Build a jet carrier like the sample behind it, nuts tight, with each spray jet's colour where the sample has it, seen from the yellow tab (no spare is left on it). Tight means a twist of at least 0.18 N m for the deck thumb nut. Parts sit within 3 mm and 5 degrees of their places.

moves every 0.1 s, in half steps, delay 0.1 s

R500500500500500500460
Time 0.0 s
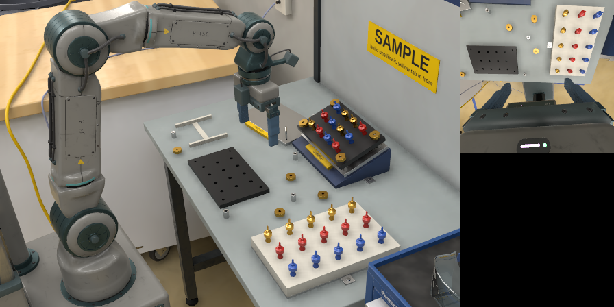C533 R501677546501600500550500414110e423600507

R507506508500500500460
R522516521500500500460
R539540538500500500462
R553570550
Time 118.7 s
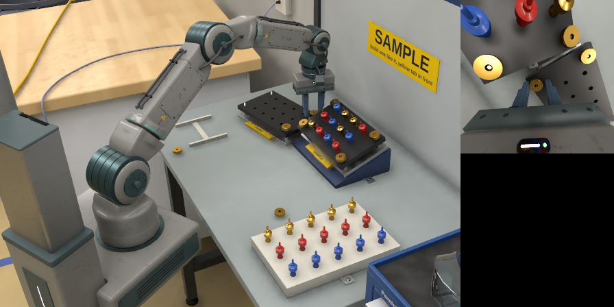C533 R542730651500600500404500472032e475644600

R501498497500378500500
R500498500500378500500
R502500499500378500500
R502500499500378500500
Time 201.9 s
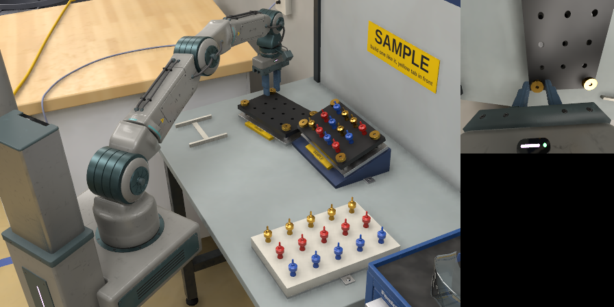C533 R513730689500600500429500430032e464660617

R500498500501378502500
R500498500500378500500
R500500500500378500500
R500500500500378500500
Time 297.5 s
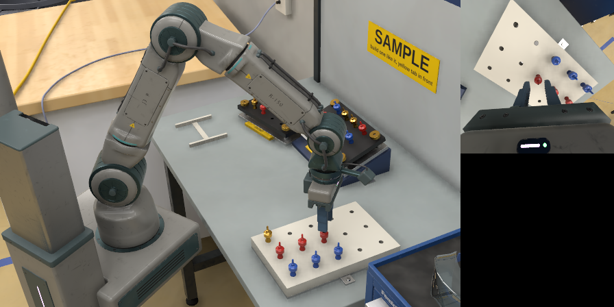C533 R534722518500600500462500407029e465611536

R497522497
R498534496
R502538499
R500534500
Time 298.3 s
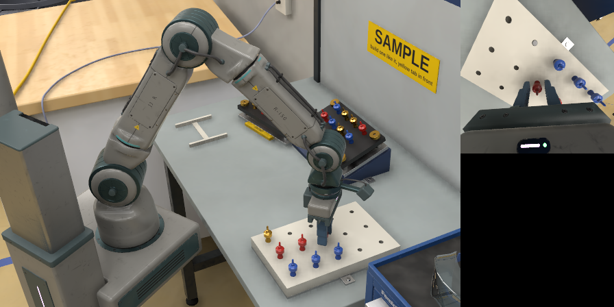C533 R534731517500600500462500407029e470614535

R500500500500500500471
hold
hold
hold
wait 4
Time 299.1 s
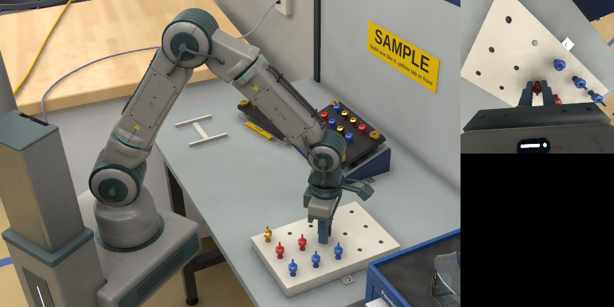C533 R534731517500600500462500407017e470614535

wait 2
R498478501
R499454503
R497436510
R494434522
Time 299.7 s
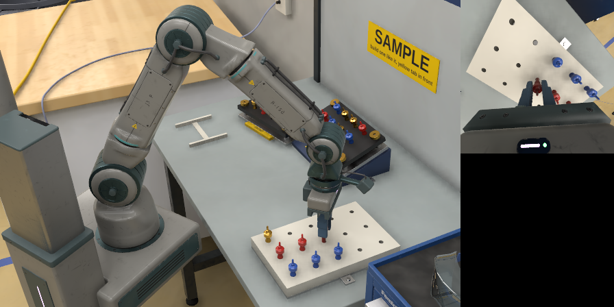C533 R533725518500600500462500407017e468612536

R486440557
R477450593
R476460617
R479468625
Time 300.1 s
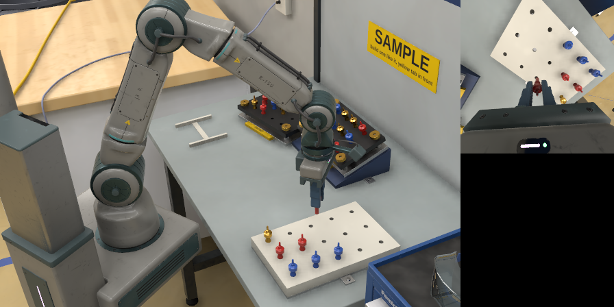C533 R530714532500600500462500407017e458607540

R482476630
R485478633500498500500
R489482634
R493484632
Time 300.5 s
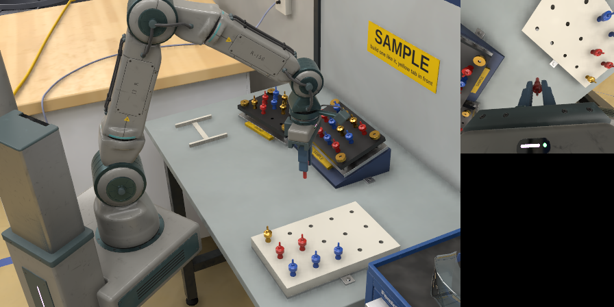C533 R527708559500600499463500407017e451605547

R496488633
R498490634
R500492634
R505494634500498500500
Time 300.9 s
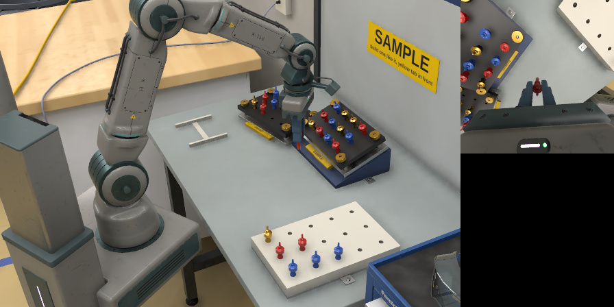C533 R526706587500600500463500407017e453606555

R508498633
R511502634
R515504632e544540560
R517508633
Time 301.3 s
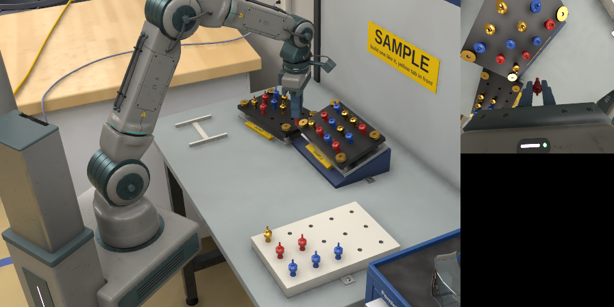C533 R527706615500600499464499407017e459612567

R523514631
R524522628502498499500
R525534619
R526544606
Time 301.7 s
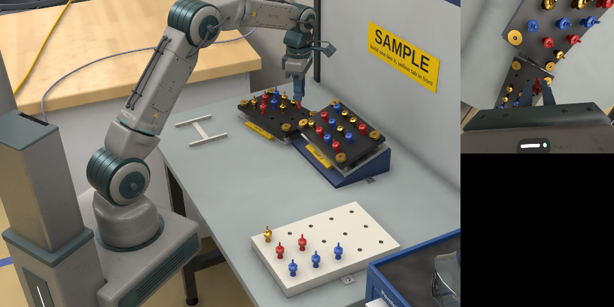C533 R531709642500600499464499407017e469624582

R520548572
R513542538
R506524510
hold
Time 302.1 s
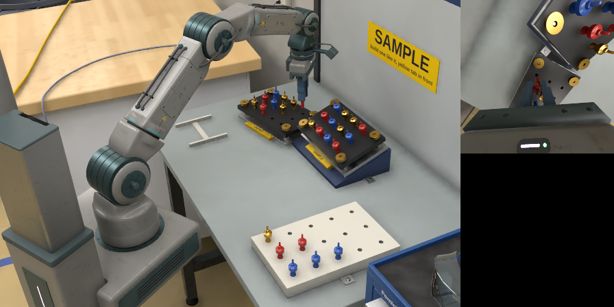C533 R535718655500600500464500407017e475638593

hold
hold
R502514499501500502500
R502528499503500503500
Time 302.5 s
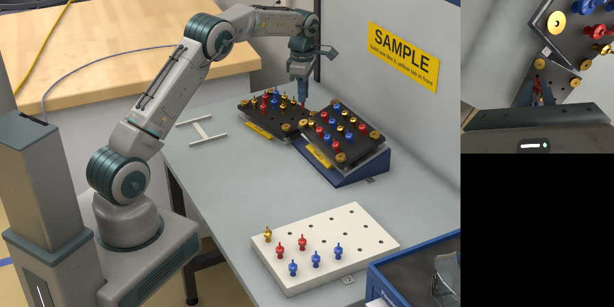C533 R535719655500600500464500407017e475638594

R502532499
R500528500
R500530500
R500534500
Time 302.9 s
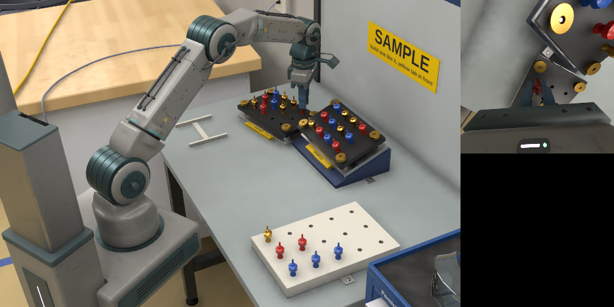C533 R535725655499600502464501407017e476640594

R500520500
R500506500
hold
hold
R500500500500500500512
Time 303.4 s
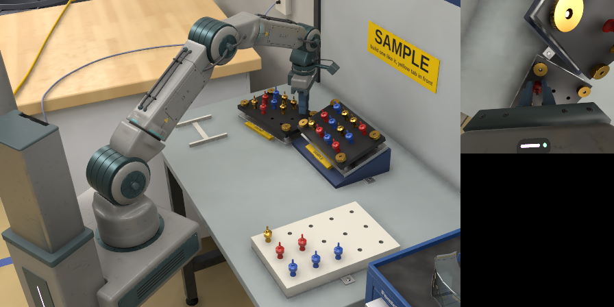C533 R535729655499600502464501407017e477641595

hold
hold
hold
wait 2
R500478500
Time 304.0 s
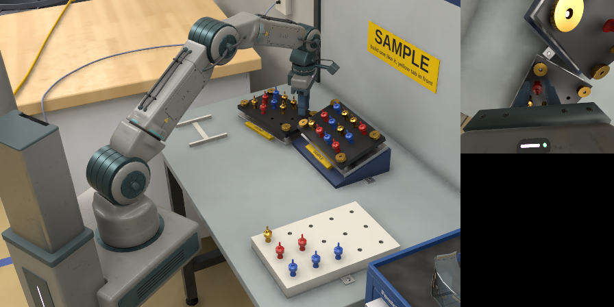C533 R535729655499600502464501407029e477641595

R500454496
R504428479
R511416457
R519420425
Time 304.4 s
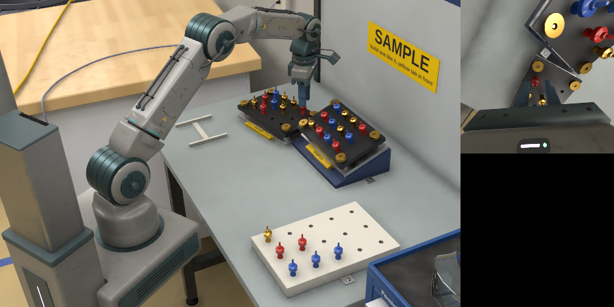C533 R536718652499600502464501407029e476638593

R523438398
R526458382
R523470376
R521480375497502499500
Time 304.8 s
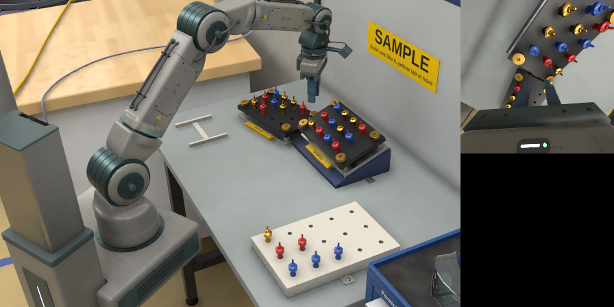C533 R541706631499600502464501407029e473627580

R517488372
R515494371
R512498370
R511502373e488476438
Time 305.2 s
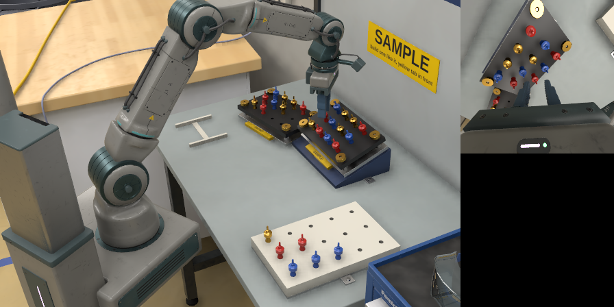C533 R545704605500600501464501407029e470618567

R507504374
R506508370
R502510372
R500512373
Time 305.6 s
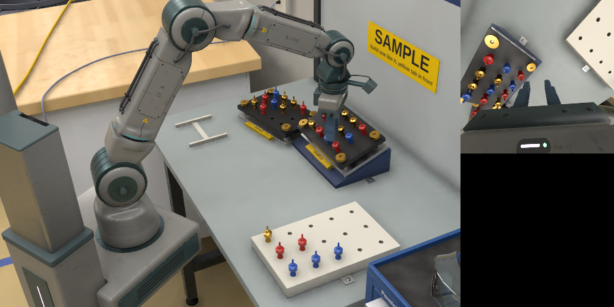C533 R546705578500600501464501407029e468614555

R498514372500502500500
R496518372
R493520371
R492520374
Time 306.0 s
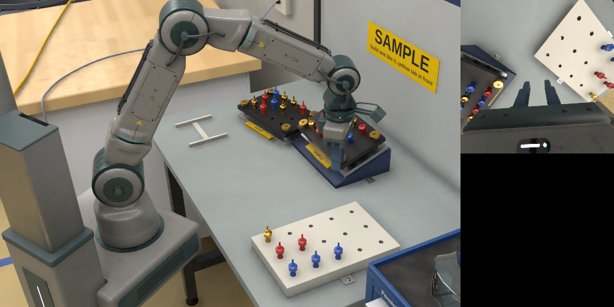C533 R546708551500600501463501407029e466611546

R488522373
R486526374
R483530378
R483532384497502499500
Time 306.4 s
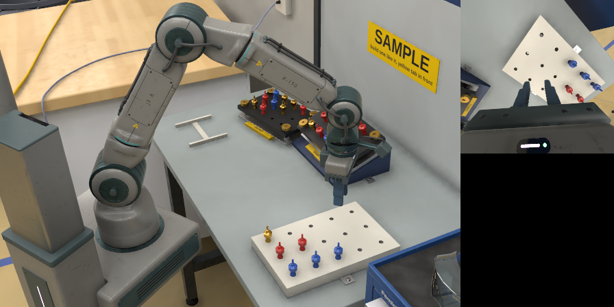C533 R543713525500600501463501407029e467612538

R481536395
R484534422
R489528453
R494516481
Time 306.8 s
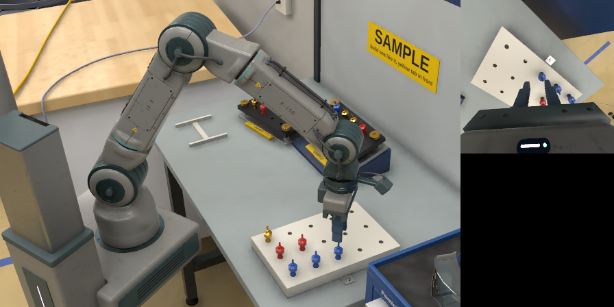C533 R540720506500600500462500407029e469614530

R498506494
hold
hold
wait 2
R502510499
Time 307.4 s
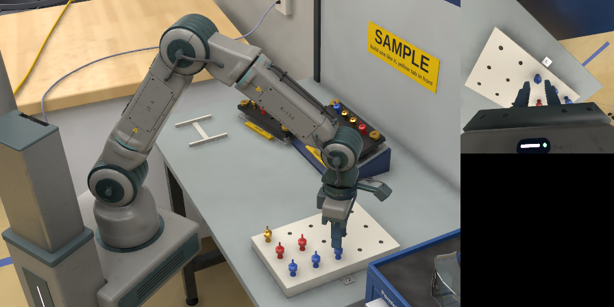C533 R539722504500600500462500407029e470614529

R501522497
R501534497
R499538498e516512487
R500534500
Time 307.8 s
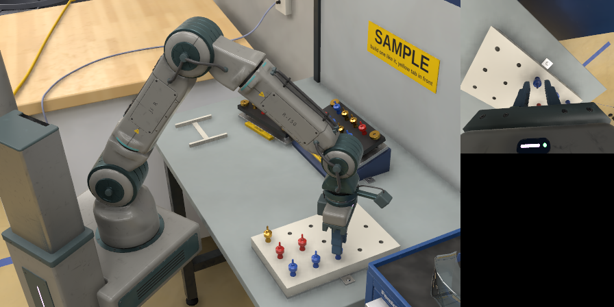C533 R540727503500600500462500407029e472616529

R499526498
hold
hold
R500500500
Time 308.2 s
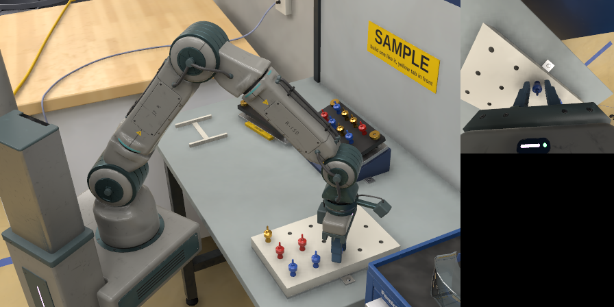C533 R540731503500600500462500407029e475617527

R500500500500500500471
hold
hold
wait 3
R500478500
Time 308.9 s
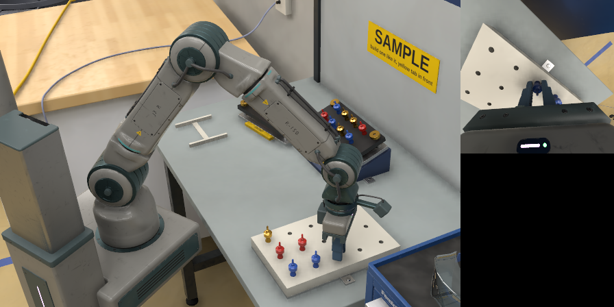C533 R540731503500600500462500407017e475617527

R499456503
R497440508
R496438521
R491446553
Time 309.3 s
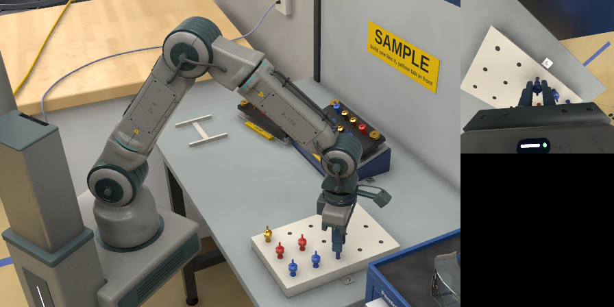C533 R539724504500600500462500407017e471615528

R484458588
R479470614
R479478623
R477484626
